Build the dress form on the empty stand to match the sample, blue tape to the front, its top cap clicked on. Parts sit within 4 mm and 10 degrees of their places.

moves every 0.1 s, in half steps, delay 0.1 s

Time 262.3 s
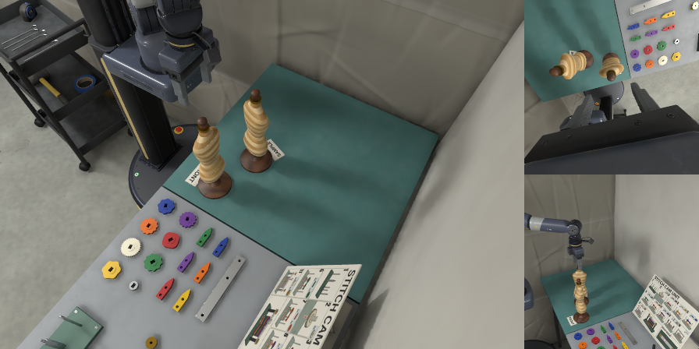C558 R464650397500600500447500415070e431579475

hold
hold
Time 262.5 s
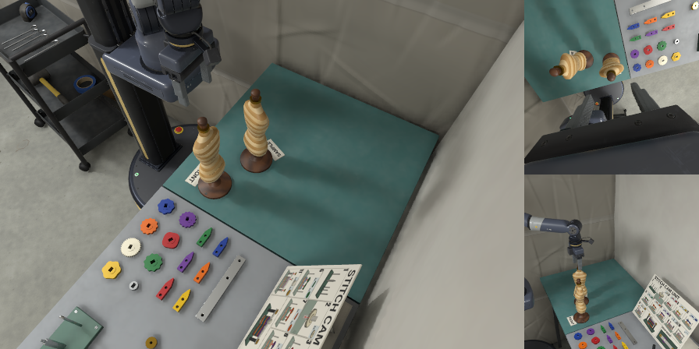C558 R464650398500600500447500415070e431579475

done
